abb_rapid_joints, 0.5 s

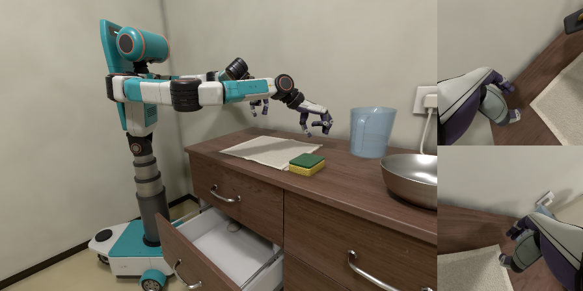R joints 89 33 -82 56 60 -47 30, 801 -254 880, 17 -1 -98, 98 1 17, 41, tips 15 19 122, 23 76 123, 7 76 123, -8 31 78, -19 32 70. L joints 95 3 -82 77 49 -107 101, 615 -60 934, 0 0 -100, -82 -58 0, 39, tips 15 -20 122, 23 -74 123, 7 -75 123, -9 -31 78, -18 -32 70. Torso joints 300. Camera 514 -1040 1097, -10 95 -30, 99 8 -8
T_ROB_R: MoveAbsJ [89.3,33.2,-81.6,55.8,60.1,-47.0,30.0], vmax, fine, tool0;
T_ROB_R: g_MoveTo 41.5;
T_ROB_R: Set_thumb [14.8,19.5,121.5];
T_ROB_R: Set_index [23.3,75.8,123.0];
T_ROB_R: Set_middle [6.5,76.0,122.7];
T_ROB_R: Set_ring [-8.3,31.3,77.9];
T_ROB_R: Set_little [-18.5,32.3,70.4];
T_ROB_L: MoveAbsJ [95.1,3.0,-81.5,76.9,49.3,-107.4,100.7], vmax, fine, tool0;
T_ROB_L: g_MoveTo 39.4;
T_ROB_L: Set_thumb [14.8,-20.1,122.0];
T_ROB_L: Set_index [23.2,-74.2,123.0];
T_ROB_L: Set_middle [6.7,-74.8,122.7];
T_ROB_L: Set_ring [-8.5,-31.3,78.2];
T_ROB_L: Set_little [-18.1,-32.1,70.0];
Set_torso [299.6];

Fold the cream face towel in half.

T_ROB_R: MoveAbsJ [88.8,30.7,-75.8,45.1,83.8,-51.6,-10.4], vmax, fine, tool0;
T_ROB_R: g_MoveTo 41.7;
T_ROB_R: Set_thumb [14.9,19.1,121.6];
T_ROB_R: Set_index [23.3,75.9,123.0];
T_ROB_R: Set_middle [6.5,76.2,122.7];
T_ROB_R: Set_ring [-8.3,31.3,77.7];
T_ROB_R: Set_little [-18.3,32.7,70.8];
T_ROB_L: MoveAbsJ [96.3,-4.0,-89.2,66.6,54.2,-104.6,109.1], vmax, fine, tool0;
T_ROB_L: g_MoveTo 39.9;
T_ROB_L: Set_thumb [14.6,-20.2,122.1];
T_ROB_L: Set_index [23.3,-74.6,123.1];
T_ROB_L: Set_middle [6.8,-75.2,122.8];
T_ROB_L: Set_ring [-9.0,-31.3,78.1];
T_ROB_L: Set_little [-17.5,-32.3,70.4];
